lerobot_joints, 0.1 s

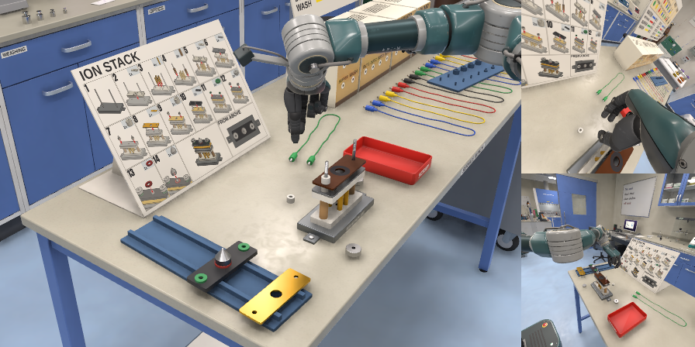R joints 107 65 -106 104 -119 98 -73, 538 -380 162, 1 1 -100, 34 -94 0, 23, tips 15 28 124, 24 65 126, 6 66 125, -10 40 66, -22 39 59. Torso joints 679. Base. Camera 167 528 636, 38 -78 -50, -90 -44 0
{"j1.pos": 107.0, "j2.pos": 64.6, "j3.pos": -106.5, "j4.pos": 103.5, "j5.pos": -118.9, "j6.pos": 97.9, "j7.pos": -73.5, "grip.pos": 23, "thumb_x.pos": 15.1, "thumb_y.pos": 27.8, "thumb_z.pos": 124.5, "index_x.pos": 23.8, "index_y.pos": 65.0, "index_z.pos": 125.7, "middle_x.pos": 6.4, "middle_y.pos": 65.7, "middle_z.pos": 125.3, "ring_x.pos": -10.3, "ring_y.pos": 40.1, "ring_z.pos": 65.7, "little_x.pos": -21.6, "little_y.pos": 39.2, "little_z.pos": 59.4, "t1.pos": 679.1, "forward.pos": 0.0, "left.pos": 0.0, "turn_left.pos": 0.0}

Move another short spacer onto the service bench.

{"j1.pos": 109.8, "j2.pos": 74.2, "j3.pos": -104.9, "j4.pos": 116.2, "j5.pos": -120.8, "j6.pos": 89.4, "j7.pos": -92.6, "grip.pos": 23, "thumb_x.pos": 15.3, "thumb_y.pos": 27.9, "thumb_z.pos": 124.5, "index_x.pos": 23.8, "index_y.pos": 65.0, "index_z.pos": 125.7, "middle_x.pos": 6.3, "middle_y.pos": 64.9, "middle_z.pos": 125.3, "ring_x.pos": -10.4, "ring_y.pos": 40.9, "ring_z.pos": 65.0, "little_x.pos": -21.4, "little_y.pos": 39.4, "little_z.pos": 59.6, "t1.pos": 679.0, "forward.pos": 0.0, "left.pos": 0.0, "turn_left.pos": 0.0}
